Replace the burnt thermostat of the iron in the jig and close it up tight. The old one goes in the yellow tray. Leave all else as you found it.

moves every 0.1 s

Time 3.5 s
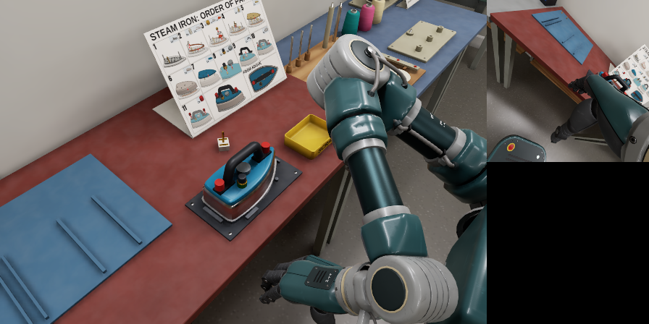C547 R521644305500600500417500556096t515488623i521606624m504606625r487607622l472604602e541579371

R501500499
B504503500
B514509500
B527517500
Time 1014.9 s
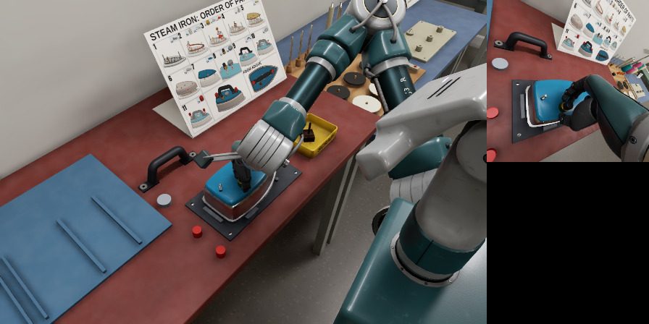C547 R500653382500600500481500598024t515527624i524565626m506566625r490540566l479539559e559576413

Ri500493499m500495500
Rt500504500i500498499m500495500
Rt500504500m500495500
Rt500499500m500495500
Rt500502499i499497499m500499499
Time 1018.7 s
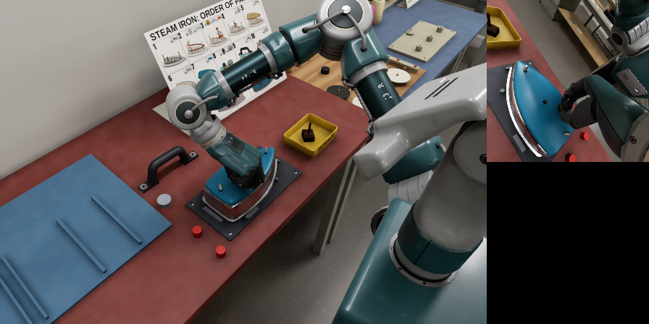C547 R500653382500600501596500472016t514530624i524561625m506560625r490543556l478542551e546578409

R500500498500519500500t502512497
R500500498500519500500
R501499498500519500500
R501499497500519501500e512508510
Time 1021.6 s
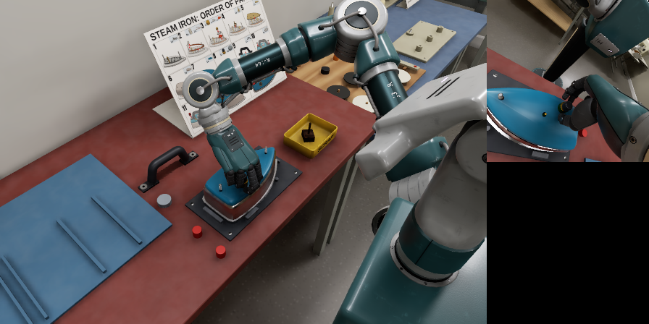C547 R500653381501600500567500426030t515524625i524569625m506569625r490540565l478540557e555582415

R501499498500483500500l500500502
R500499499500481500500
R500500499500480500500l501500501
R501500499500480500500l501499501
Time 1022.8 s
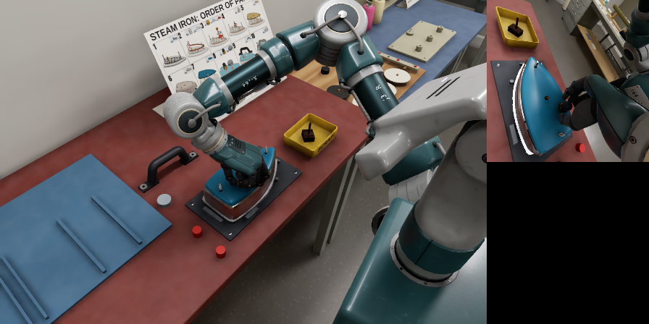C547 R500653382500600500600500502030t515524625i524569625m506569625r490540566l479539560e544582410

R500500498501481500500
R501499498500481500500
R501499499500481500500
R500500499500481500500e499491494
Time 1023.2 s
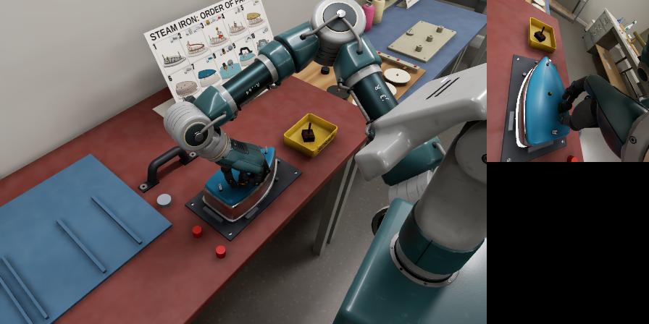C547 R500653382500600500595500531030t515524625i524569625m506569625r490540566l479539560e542581409

R500500498500481500500e499485490
R500499498501481500500
R500499499501481500500
R500500500500481500500
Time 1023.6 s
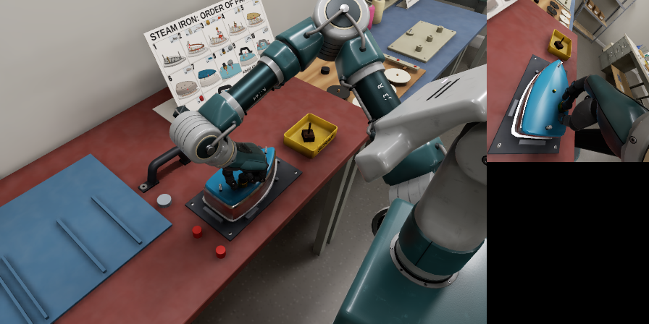C547 R500653381500600500582500557030t515524625i524569625m506569625r490540566l479539560e542577406

R500499500500481500500
R500499499500481500500e505497501
R501499498500481500500
R501499498500481500500
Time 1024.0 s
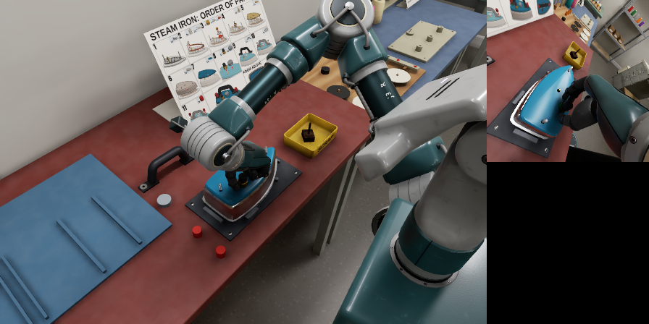C547 R500653382500600500562500578030t515524625i524569625m506569625r490540566l479539560e544576407

R500500499500481500500
R500500499500481501500
R500499499500481501500
R500499499501482500500
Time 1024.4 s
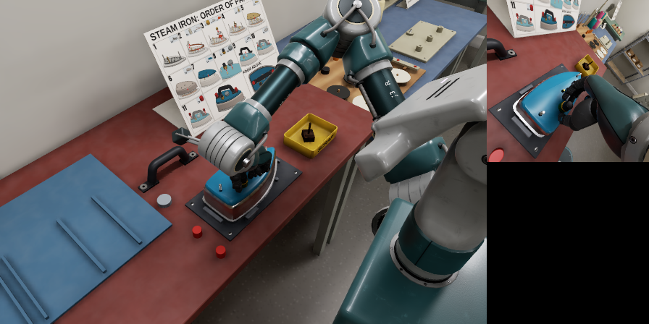C547 R500653382499600499537501593030t515524625i524569625m506569625r490540566l479539560e548576409

R500500498501481500500e509498503
R500500498500481500500
R501499499500481500500
R500499500500481500500
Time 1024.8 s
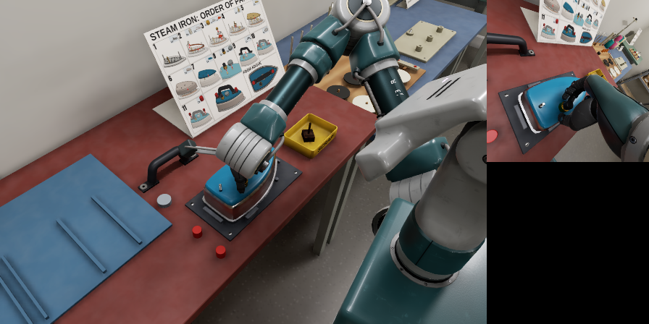C547 R500653382500600500509500600030t515524625i524569625m506569625r490540566l479539560e552576410

R500499499500481500500
R500500498500481500500
R500500498500485501500
R500500499500492501500
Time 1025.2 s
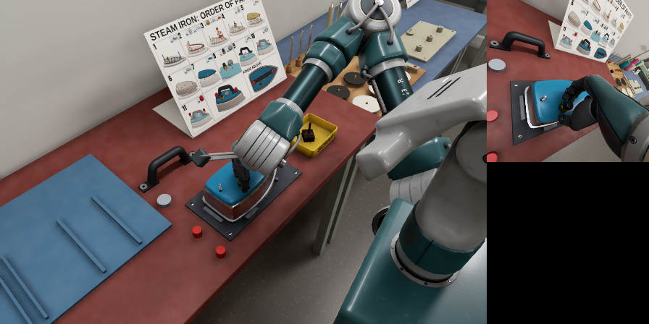C547 R500653382500600500483500598030t515524625i524569625m506569625r490540566l479539560e558578413

R500500498500498500500
hold
hold
R501499499t500506500i500495500m500496500
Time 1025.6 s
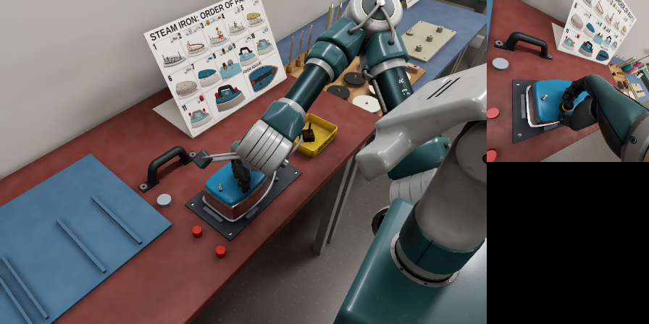C547 R500653382500600500481500598030t515524625i524569625m506569625r490540566l479539560e558578414

hold
Rt500506500i499495500m500496501
Rt500505500i499495500m500496501
Rt500501500i500495500m500495500
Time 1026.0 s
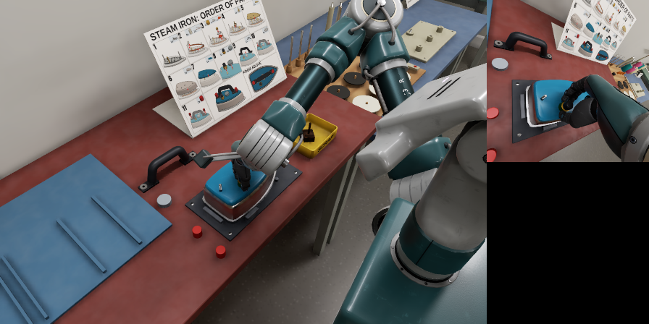C547 R500653382500600499481500598019t515530625i524564626m506564626r490540566l479539560e558578414

Ri500500499m500494499
Rt500505499i500498499m500498499
Rt501510498i499496499m500497499r500500498l500500499
Rt501512497i499494499m500497498r500500497l500500497
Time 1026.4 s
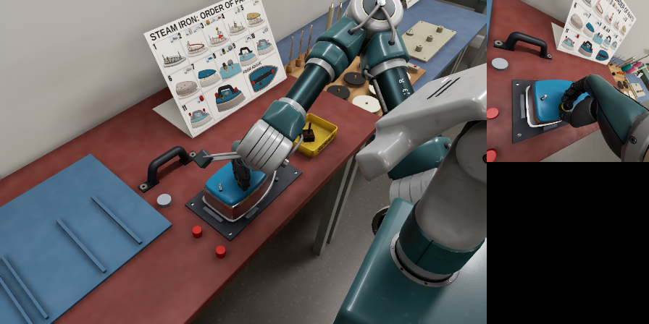C547 R500653382500600499481500598016t515531625i524562626m506562626r490540565l479539559e558578414

Rm500496498r500500497l501500497
R500500499500504500500r500500497
R500500499500511500500r500500497l501501497e492495495
R501499499500517500500r500500497
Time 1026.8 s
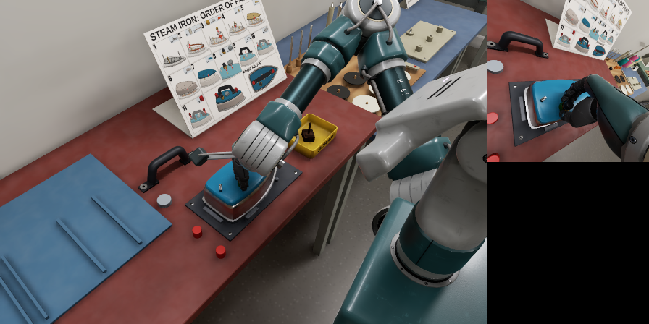C547 R500653382500600499492501600016t515532625i524562626m507562625r490540561l479540555e557577413

R501499499501519500500
R501500499500519500500r500501497l500500498
R501499499500520500500
R501499499500520500500t501511497r500501497l500501498
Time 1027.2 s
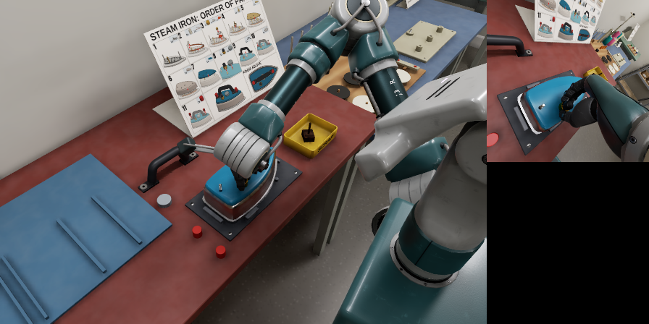C547 R500653382499600500521501598016t515531625i524562626m507562625r490541558l479540553e551576410

R501499499500519499500t501512496m499495498
R501499499500519499500t502513496i499494498r499501498l500501499
R501499499500519500500t502514496m500494498
R501499498500519500500m500495498r500501499l500501499e493498496
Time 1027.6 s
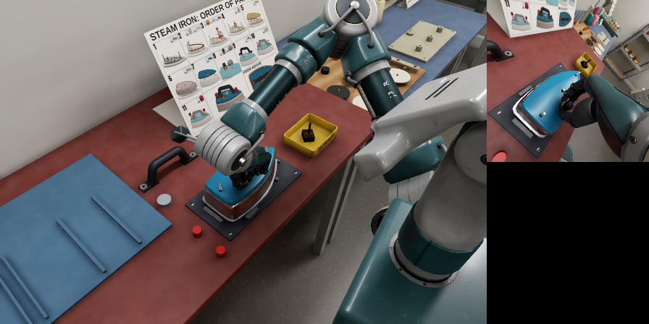C547 R500653382499600499548501588015t515531625i524561625m506562625r490541556l479541551e546577408

R501499498500519500500r500502499
R501499499501519500500t501514496
R501499499500519500500
R501499499500519500500
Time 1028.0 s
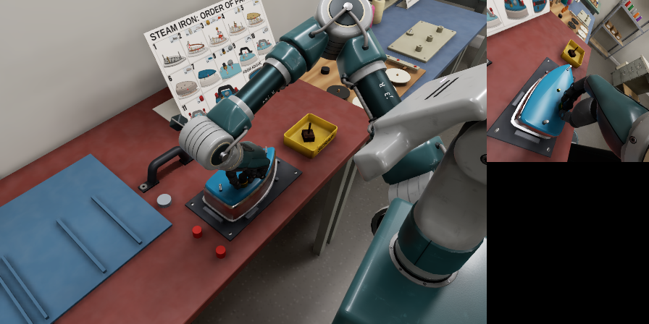C547 R500653382499600500571501570015t516532625i524562625m506562625r490543556l478542551e544576407

R501499499500519500500
R501499498500519500500
R502499498500519500500
R502499499500519499500e499500500
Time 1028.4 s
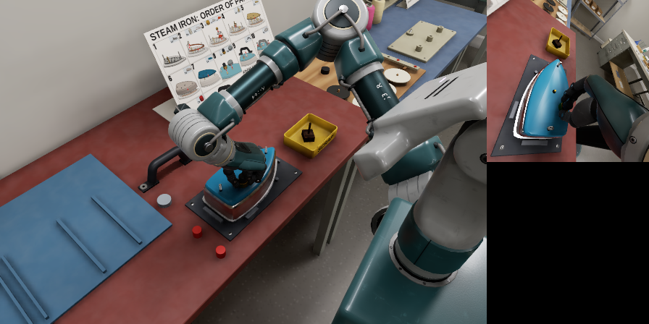C547 R500653382499600500588500547015t516531625i524561625m506561625r490543556l478542551e542577407

R502499499500519499500
R502499498500520500500
R502499498500520500500
R502499498500519500500
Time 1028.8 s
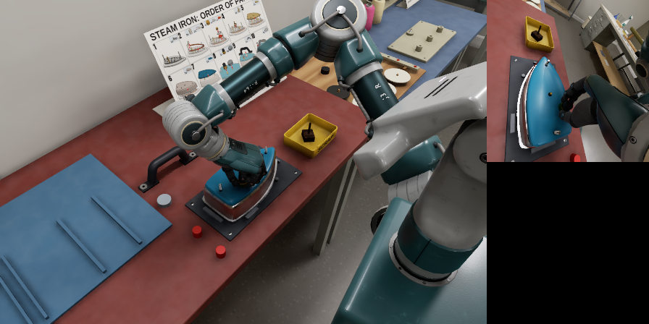C547 R500653382500600501598500519015t516531625i524561625m506561625r490543556l478542551e542578407

R502499498500519500500
R502498498499519500500
R502498498499519500500t499514496m500497499e505500502
R502499498500519501500
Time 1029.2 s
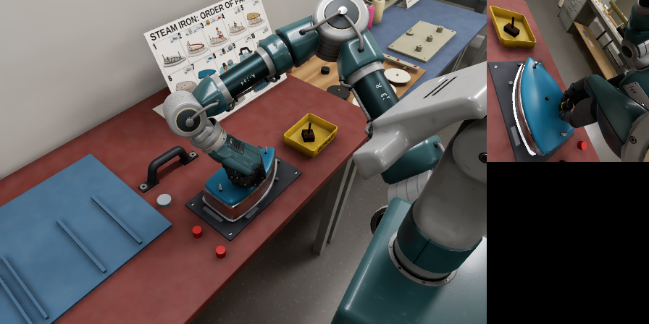C547 R500653382500600500600500491015t515531625i524561625m506561625r490543556l478542551e544578409

R501498497500519501500
R501499497500519500500
R501499497500519500500
R501499497500519500500
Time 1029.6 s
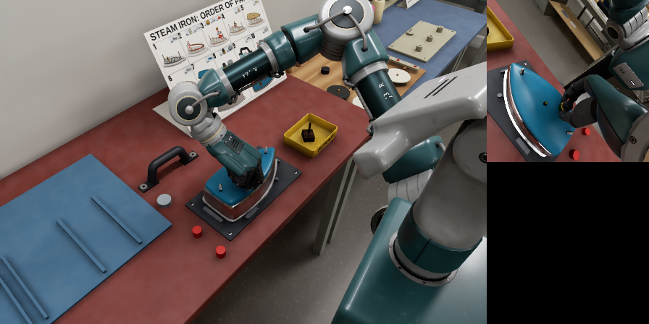C547 R500653382500600501593500463015t514531625i524561625m506561625r490543556l478542551e547579410

R501499497499519500500
R501499497499519500500
R501499497500520501500t502515496
R501498496500520501500e514508509
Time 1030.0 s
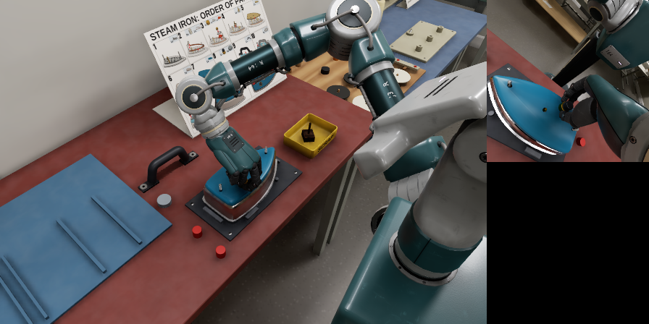C547 R500653382500600501578500437015t514530625i524561625m506561625r490543556l478542551e551580412

R501498496500519500500
R501499497499515500500
R501499497500508501500
hold
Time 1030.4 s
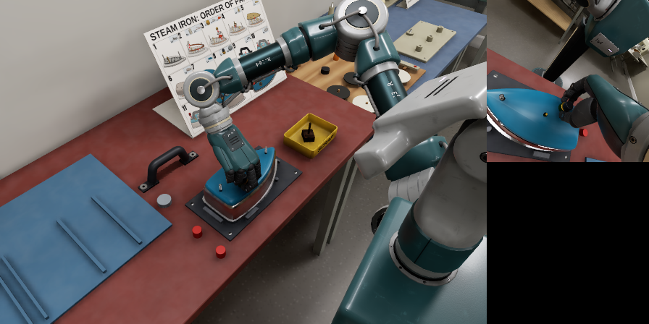C547 R500653382500600501565500424016t515530625i524560625m506561625r490543556l478542551e555582415

hold
R500500499500500500500
hold
R500499498
hold
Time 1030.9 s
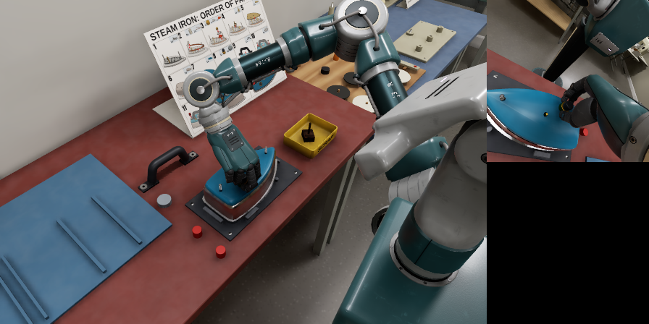C547 R500653382501600501565500424015t514531625i524561625m506561625r490543556l478542551e555582415

R500500499500500500500
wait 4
Rt501507498i499497499m500498499
Rt500499500i500499500m500499500
Ri500501500m500501500
Rt500499500i500502500m500502500
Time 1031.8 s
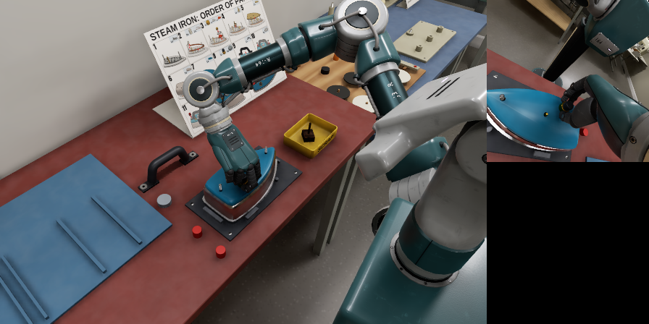C547 R500653382501600501565500424018t514529625i524562625m506563625r490543556l478542551e555582415

Rt500499500i500503500m500503500
Rt500498500i500503500m500503500
Rt501493499i500507500m500506500r500498504l500499503
Rt501495499i500505500r500499504
Rm500503500r500498507l501498506
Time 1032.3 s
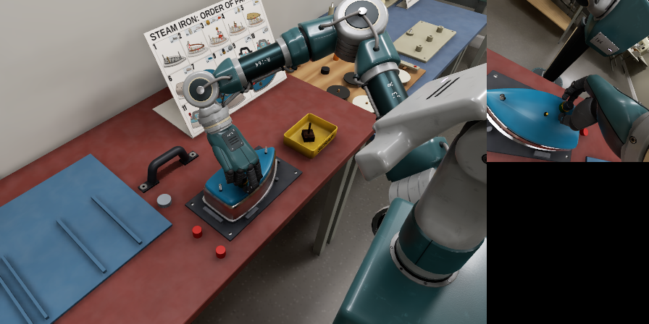C547 R500653382501600501565500424030t515524624i524569625m506569625r490542559l478541553e555582415

Rl500499503
Ri499500500r500500503l500500503
Rr500500502l500500502
R501499498500495501500t500501500r500500502
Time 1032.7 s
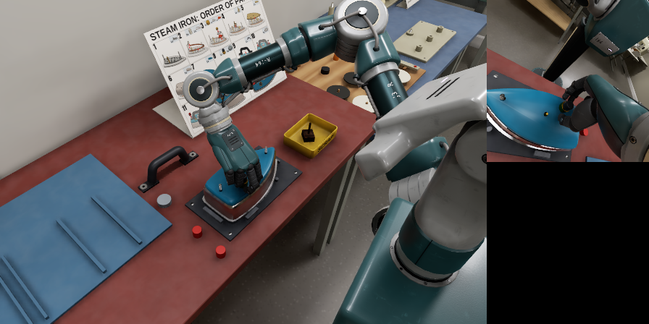C547 R500653382501600501565500424031t515524624i524569625m506569625r490541564l478540557e555582415

R501498496500487501500l500500501
R501499496500482500500r500500501l500500501
R500500497500481500500l501499501
R500500499500481500500
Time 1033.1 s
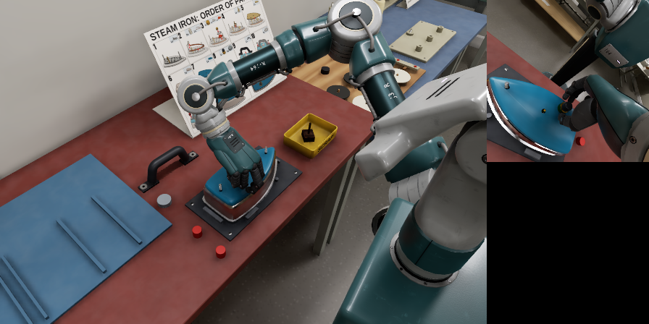C547 R500653381500600500581500441030t515525624i523569625m506569625r490541565l479540559e551582414

R501499499500480500500
R501500499500480500500
R500500499501481500500
R501500499501481500500e491496494
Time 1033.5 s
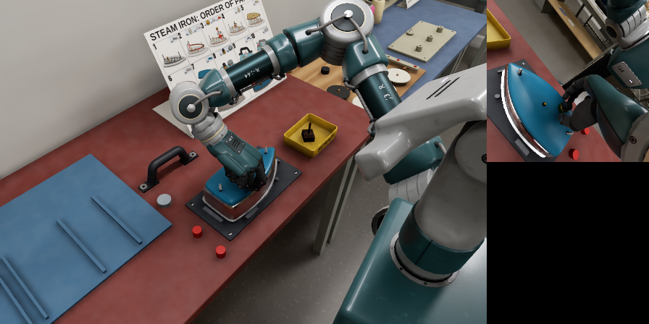C547 R500653382500600500594500467030t515525624i523569625m506569625r490541566l479539559e547582412

R501499499500481500500
R500499499500481500500
R500500499500481499500
R500500499500481500500
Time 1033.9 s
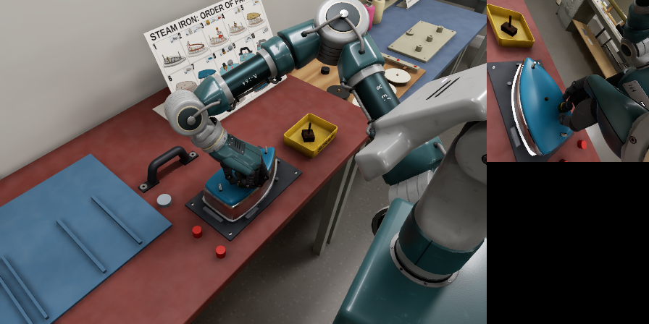C547 R500653382500600500600500496030t515525624i523569625m506569625r490541566l479539559e544581410

R500500499501481500500
R501499499501481500500
R501499499500481500500
R501499499500481500500
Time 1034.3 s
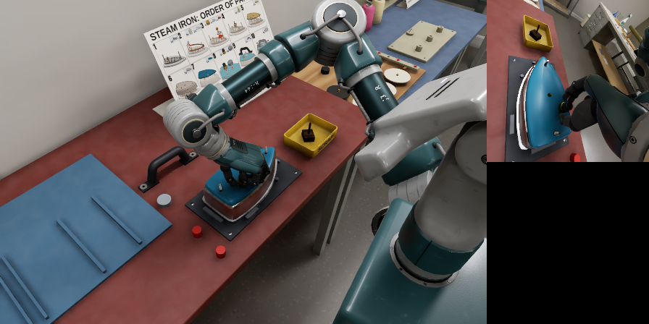C547 R500653382500600500597500525030t515525624i523569625m506570625r490541566l479539559e543581409

R500500499500481500500e499494496
R500500499500481500500e499485491
R500499499501481500500
R501499499501481500500e502493497
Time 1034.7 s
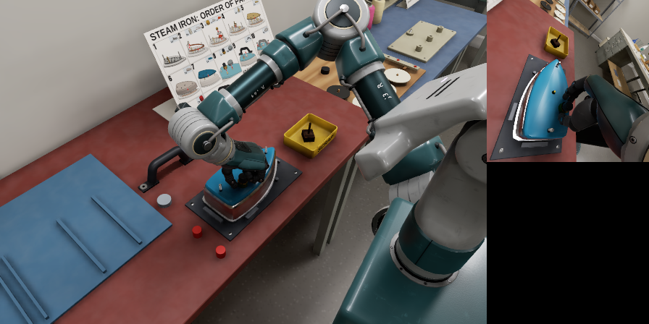C547 R500653382500600500586500551030t515525624i523569625m506569625r490541566l479539559e542577407

R500500499500481500500
R500500499500481500500
R500500499500481500500
R500500499500481500500
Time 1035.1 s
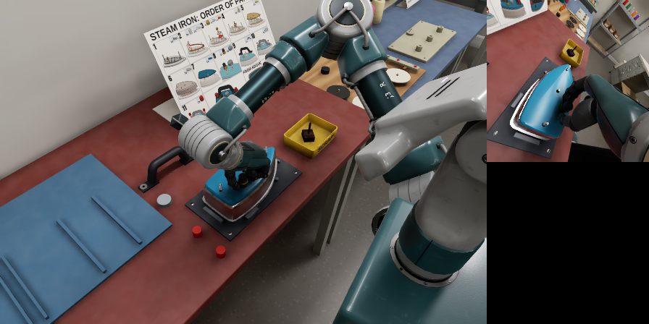C547 R500653382500600500567500574030t515525624i523569625m506569625r490541566l479539559e544576407

R500500499500481500500
R500499499500481500500
R500499499500481501500e509498502
R500500499500481501500
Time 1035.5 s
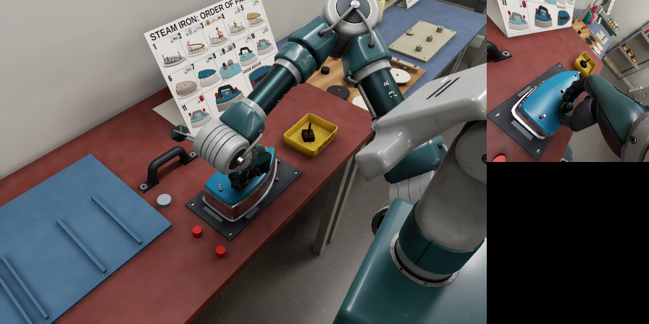C547 R500653382500600499543501590030t515525624i523569625m506570625r490541566l479539559e547576408

R500500499500481500500
R500499499501481500500
R500500499501481500500
R500500498500481500500
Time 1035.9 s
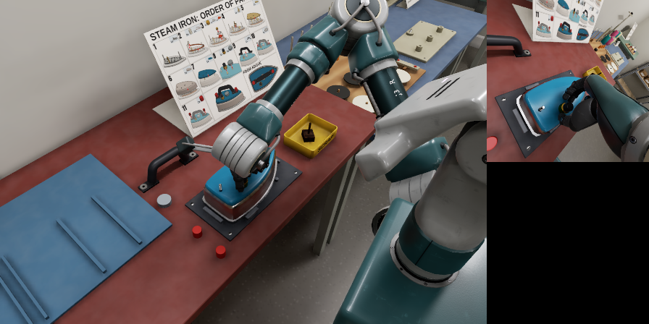C547 R500653383500600500516500599030t515525624i523569625m506570625r490541566l479539559e551576410

R500499499500481500500
R500499499500481500500
R500499499500481500500e517502506
R500500498500485501500
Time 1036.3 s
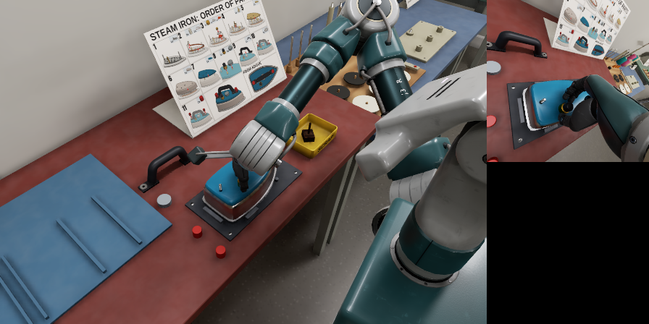C547 R500653383500600500487500599030t515525624i523569625m506570625r490541566l479539559e557577413

hold
hold
R500499499
hold
Rt500504500i500495500m500495500
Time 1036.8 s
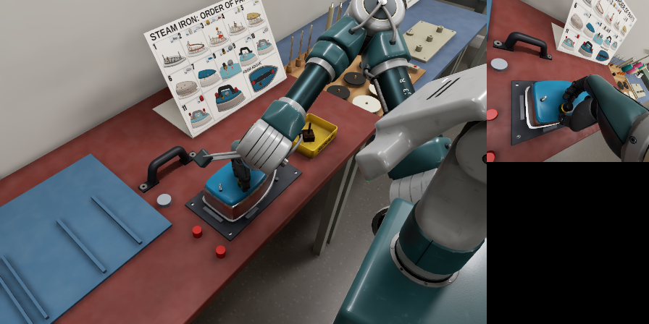C547 R500653383500600500481500598030t515525624i523569625m506570625r490541566l479539559e559577413

hold
Rt500504500i500495500m500495500
Rt500499500i500495500m500495500
Ri500495500m500495500
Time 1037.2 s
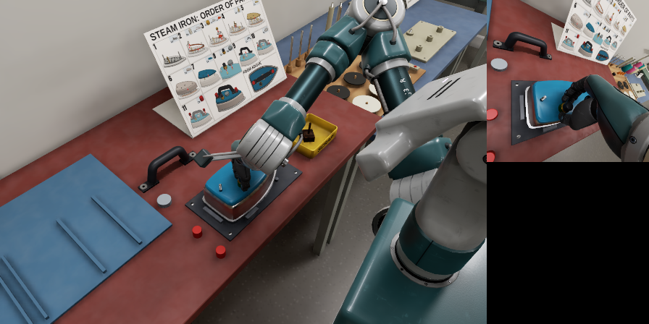C547 R500653383500600500481500598021t515527624i523563625m506563625r490541566l479539559e559577413

Ri500495500m500495500
Ri500495500m500495500
Ri500494500m500499500
Rt500505499i500498499m500498498
Rt501509498i499497498m500496497r500500498l500500498
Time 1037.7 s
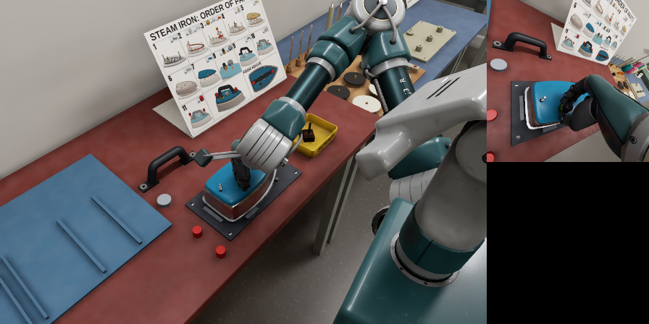C547 R500653383500600500481500598017t515527624i524558626m506559625r490541565l479539559e559577413

Rt501512497i499495497m500494497r500500497
Rt501507499i499496499m500496499r500500497l501500497
R500499498500504500500i499496499r500500497
R500499498500512500500r500500497l500500498
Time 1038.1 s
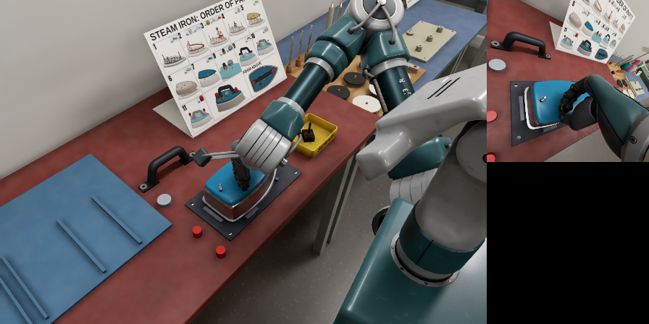C547 R500653383500600499486500599016t515528624i524559626m507559626r490540562l480539556e558577413

R500500499500517500500r500500497l500500498
R500500499500519500500
R500500498500520500500t501508498m499495498r500501497l500501498
R500500498500519499500t501509498i499495498l500501498e486497493
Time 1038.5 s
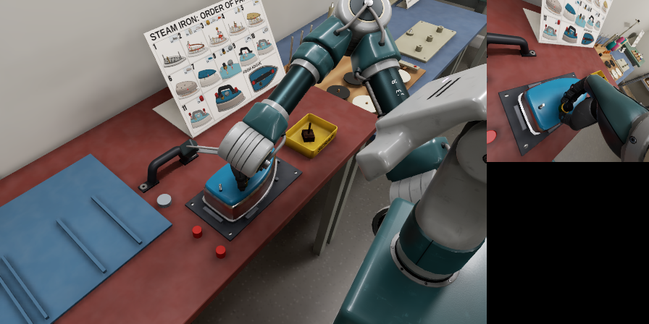C547 R500653383500600499514501599016t514528624i524558625m506559625r490541558l479540553e552577411

R500500498500519499500t501510497m499494497r500501498l500501498
R500499498500519500500r500501498
R500499499500519500500l500501499
R500499499500519500500
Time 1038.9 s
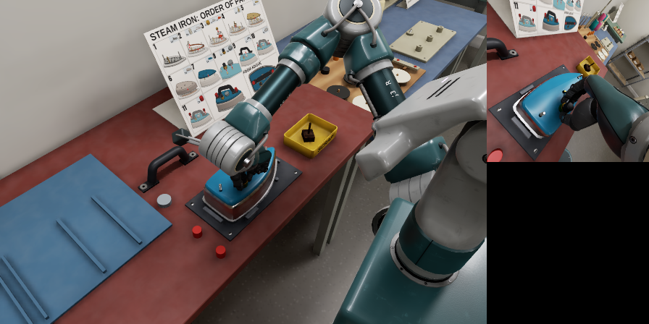C547 R500653383500600499542501591015t514528624i524558625m505559625r490542556l479541551e547576409

R500500498500520500500t503509498r499501499l500501499
R500499498500520500500
R500499498500519500500e495499497
R500499498500519500500
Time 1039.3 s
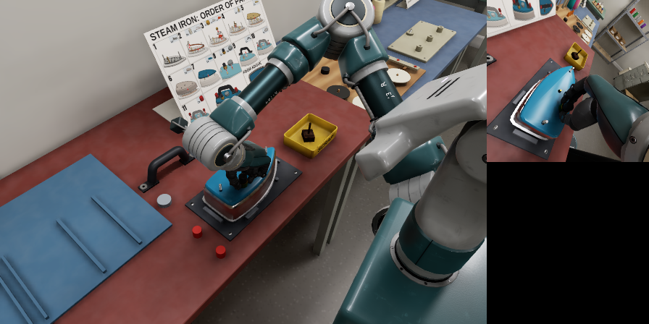C547 R500653382500600500566500575015t515529624i524558625m505559625r490543556l478542551e544576407

R500499498500519500500
R500499499500519500500
R500499499500519500500
R500499499500519500500
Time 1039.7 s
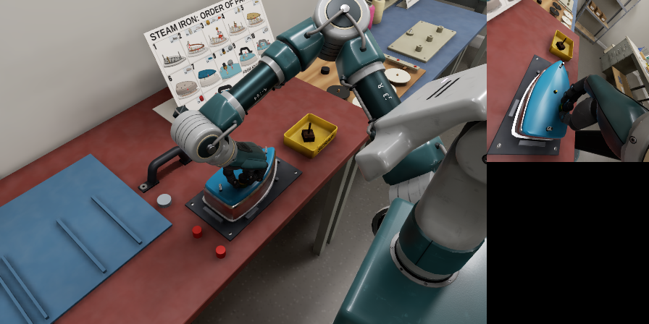C547 R500653382500600500585500553015t515529624i524559625m505559625r490543556l478542551e543577407

R500499499500519500500
R500499499500519501500
R500499499500519501500e501499500
R500499499500520500500
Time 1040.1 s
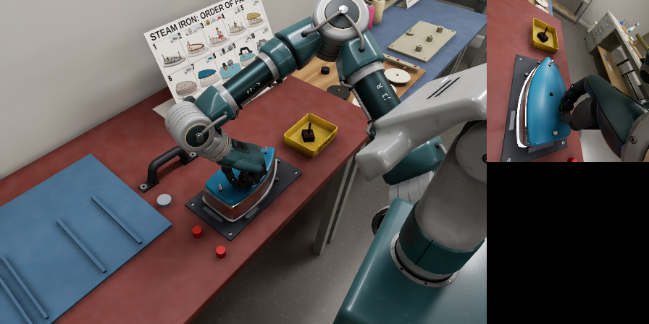C547 R500653382500600500596500527015t515529624i524559625m505559625r490543556l478542551e542578407

R499499498500520500500
R499499499500519500500
R500499499500519500500t500509498i499494498m501495498
R499499499500519500500
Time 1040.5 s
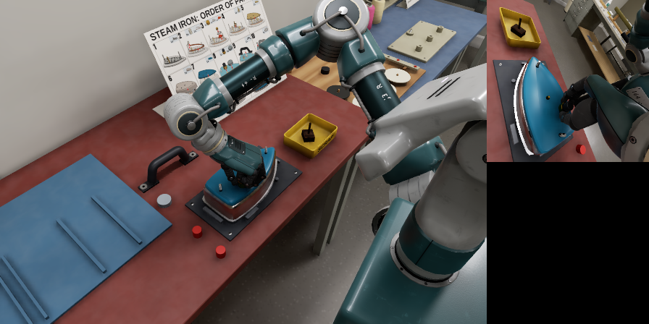C547 R500653382500600500600500497015t514529624i524559625m506559625r490543556l478542551e543578408

R499499499500519501500
R500499499500519501500
R500499499500519500500
R499499499500519500500t503508498e507500503
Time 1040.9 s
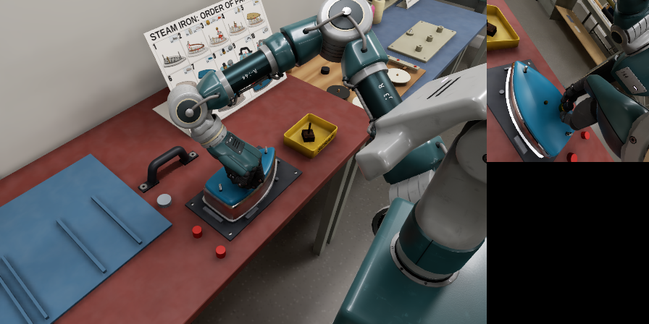C547 R500653382500600500595499469015t513529624i524559625m507560625r490543556l478542551e546580410

R499499499500519501500
R500499499501520501500
R499499499500520500500
R499499499500519500500e512508508
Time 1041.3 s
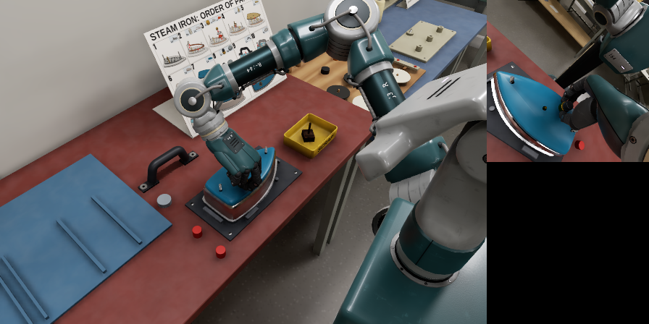C547 R500653382500600500582500443015t515529624i524559626m507560625r490543556l478542551e549580412

R500499500500519501500e514511511
R500499500500519501500
R500499500500515500500
hold
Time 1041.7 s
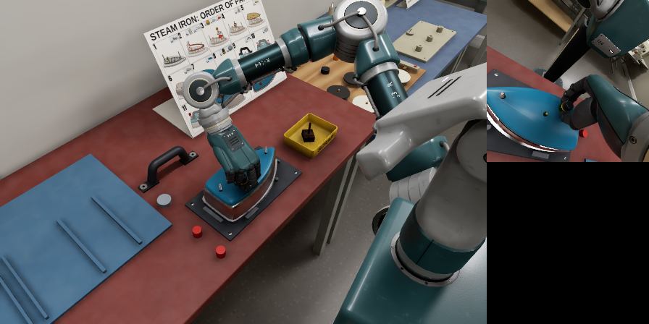C547 R500653382501600500566499425015t515529624i524559625m507560625r490543556l478542551e555583415

hold
Rt502506499i499494498m499495498
Rt500502499i499498499m500498499
Rt500499500i500501500m500501500
Rt500499500i500501500
Rt500498500i500502500m500502500
Rt500497500i500502500m500502500
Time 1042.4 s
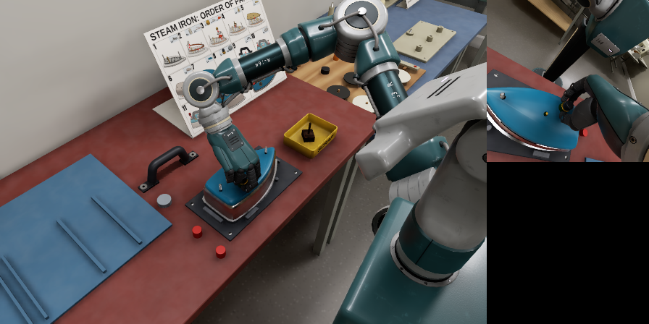C547 R500653382500600500566500425019t514528624i525562626m506562626r490543556l478542551e555583415

Rt500494500i500507499m500507499r500499501l500499501
Rt501496500i499508499m500508499r500497503
Rt501499501i499505500r500499506l500499504
Rm500502500r500499504l501499503
